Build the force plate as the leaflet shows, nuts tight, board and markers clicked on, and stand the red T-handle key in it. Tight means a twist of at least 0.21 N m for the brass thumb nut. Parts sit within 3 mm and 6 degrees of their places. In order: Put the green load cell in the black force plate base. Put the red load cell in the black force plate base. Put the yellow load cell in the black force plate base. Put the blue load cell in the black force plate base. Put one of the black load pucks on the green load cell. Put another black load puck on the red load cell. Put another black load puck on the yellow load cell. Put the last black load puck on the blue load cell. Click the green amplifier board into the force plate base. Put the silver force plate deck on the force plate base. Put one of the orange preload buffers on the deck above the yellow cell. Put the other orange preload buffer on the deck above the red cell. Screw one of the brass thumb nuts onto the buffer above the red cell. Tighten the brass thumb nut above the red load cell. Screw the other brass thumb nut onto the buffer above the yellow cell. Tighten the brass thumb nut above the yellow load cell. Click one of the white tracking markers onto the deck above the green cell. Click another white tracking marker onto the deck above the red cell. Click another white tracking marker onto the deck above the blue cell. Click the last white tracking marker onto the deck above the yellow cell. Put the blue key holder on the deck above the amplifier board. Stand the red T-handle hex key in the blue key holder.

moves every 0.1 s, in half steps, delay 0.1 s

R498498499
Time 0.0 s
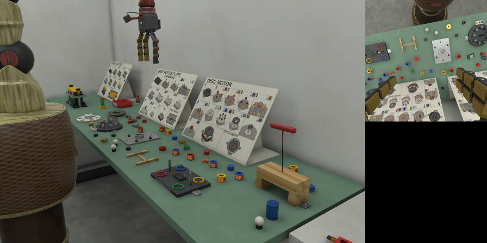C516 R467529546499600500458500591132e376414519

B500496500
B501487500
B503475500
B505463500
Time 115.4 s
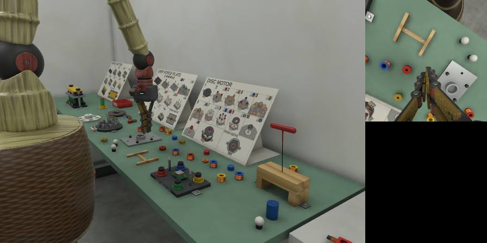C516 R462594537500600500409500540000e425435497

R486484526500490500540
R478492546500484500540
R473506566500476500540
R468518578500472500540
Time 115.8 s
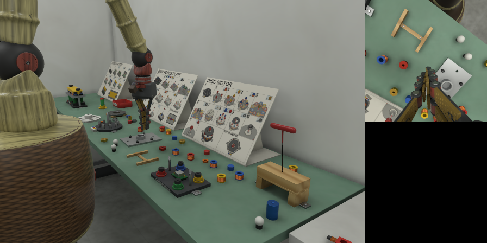C516 R459592543500600500406500534000e423434499

R467524576502472500540
R471524565502476500540
R478522546502482501540
R485518530502486501540
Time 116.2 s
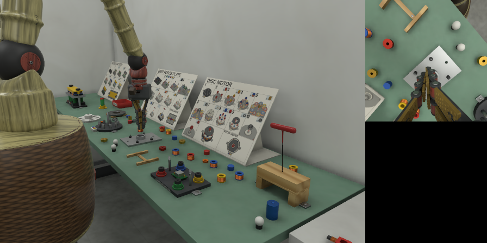C516 R453597558501600499401501516000e421440510

R492514516502492501540
R496510509502496500540
R497504503502498500533
hold
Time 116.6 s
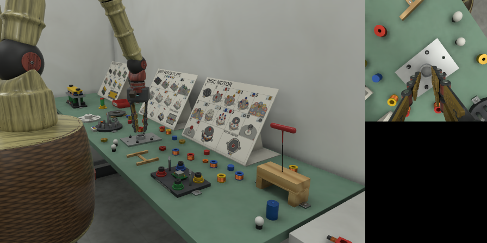C516 R451601563500600500400500509031e421443514

hold
hold
hold
R500502498
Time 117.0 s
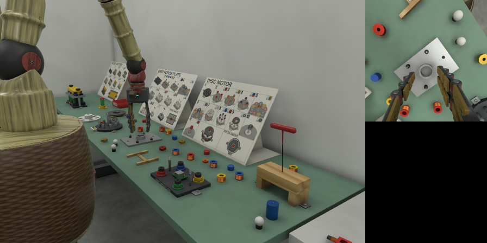C516 R451602564500600500400500508055e421443514

R500510498
R499522496
R499528496500502500500
R500526498
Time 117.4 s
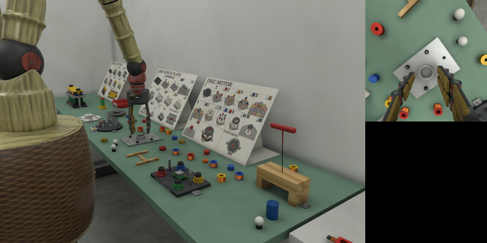C516 R451604563500600500400500508055e422445515

R500518498500500500460
R500508498502500500460
R500502498502500500460
hold
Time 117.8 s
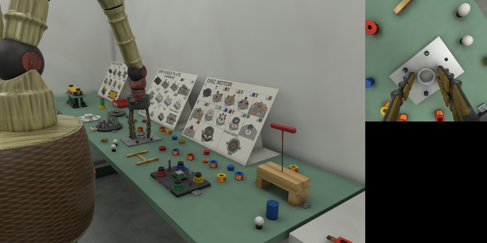C516 R451609563500600500400500509055e424448518

hold
R500496498500500500460
R500496498500500500460
R500496498500500500490
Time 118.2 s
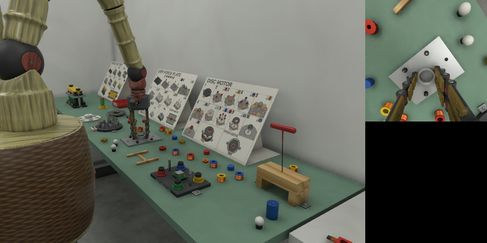C516 R451609563500600500400500509041e424448518

R500496498500500500490
R500496498500500500490
hold
hold
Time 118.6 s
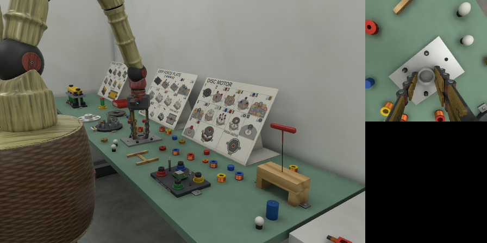C516 R451609563500600500400500509040e424448518

R500486498
R499476494
R505462480502508500500
R513454462500516500500
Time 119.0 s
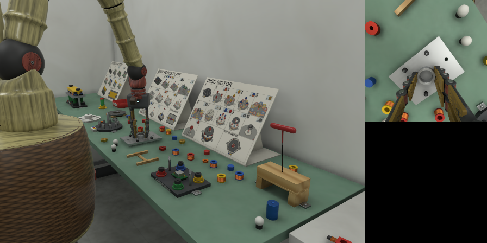C516 R451607563500600500400500509040e423447517

R524452439500526500500
R533456424500532500500
R536464413500536500500
R536468411498538500500
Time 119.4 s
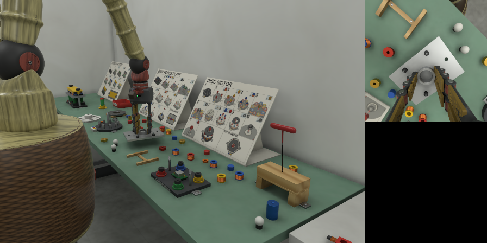C516 R457599550500600501404500529040e424440507

R536472411498538500500
R536474411498538499500
R535476409498538499500
R535478409498540500500
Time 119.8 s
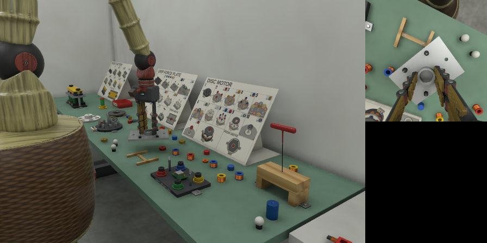C516 R465594532500600501416500554040e426434495

R538478410500540500500
R538480410498538499500
R537482409498538499500
R535484409498538500500
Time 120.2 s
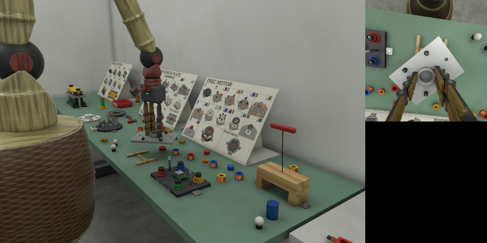C516 R473590514500600501434499575040e427431484

R537484409498540500500
R537484409498540500500
R538486410498538499500
R536488411498538499500
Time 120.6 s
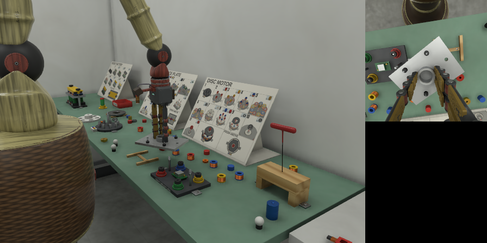C516 R481588496499600501458499591040e430429475

R536488411498538499500
R538490410500538500500
R536492413500536500500
R532496420498534500500
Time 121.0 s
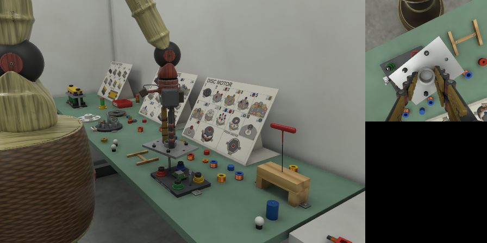C516 R489587478500600501484498599040e433429466

R526498436498528499500
R520502454498520499500
R511506470498514499500
R506510482498508500500
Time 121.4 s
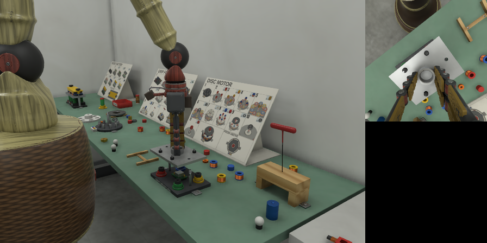C516 R494588466500600501502499600040e436430460

R502510491
R500508498
R498502500
hold
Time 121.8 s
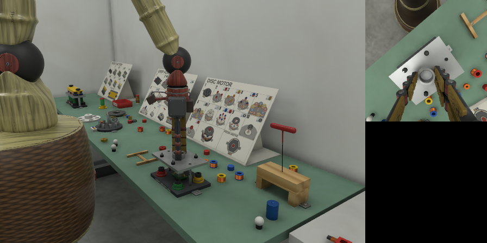C516 R495591464500600500504500600040e439432459

hold
R498496499
hold
R498498500
R500502500500502500500
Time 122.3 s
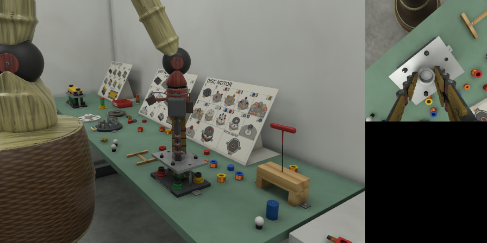C516 R495591464500600500504500600040e439432459

R500510500
R500514500
R500514500500500498500
R498514500
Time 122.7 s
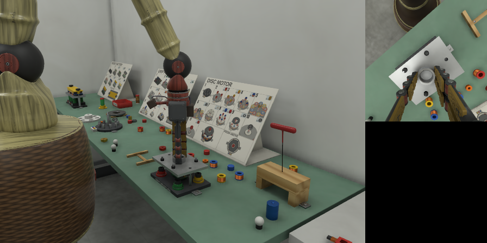C516 R495594464499600500505500600040e441434459

R498516500
R498516500
R498514499
R498510499
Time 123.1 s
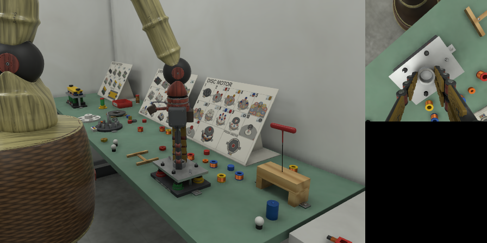C516 R495599464500600500505500600040e444436460

R498508500500500500511
R498502500
hold
hold
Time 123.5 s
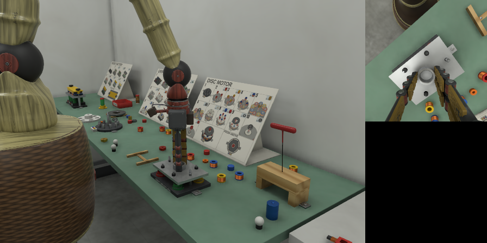C516 R495600464500600500505500600042e446438460

hold
hold
hold
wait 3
R498488500
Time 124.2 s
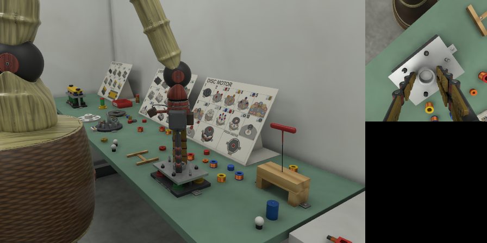C516 R495600464500600500505500600051e446438460

R498476500
R501464504
R505458511500502500491
R520464532500504500500
